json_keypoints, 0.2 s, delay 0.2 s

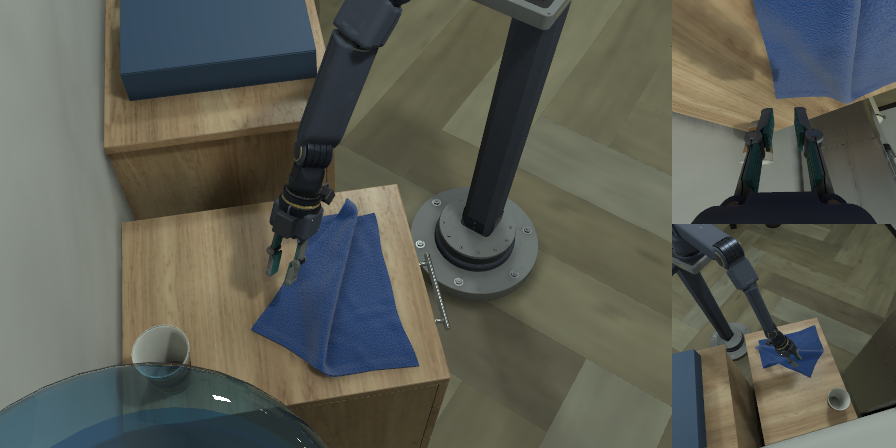R 675 -108 699, 49 4 -87, -7 100 0, 24. Camera 1124 328 1754, -45 -33 -83, -58 82 -1
{"arm": {"points": [615.5, -113.0, 802.8, 676.3, -130.3, 698.5, 673.0, -86.1, 698.7]}}

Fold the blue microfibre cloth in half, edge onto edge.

{"arm": {"points": [647.0, -114.9, 790.9, 706.2, -132.6, 685.7, 702.8, -88.5, 685.6]}}
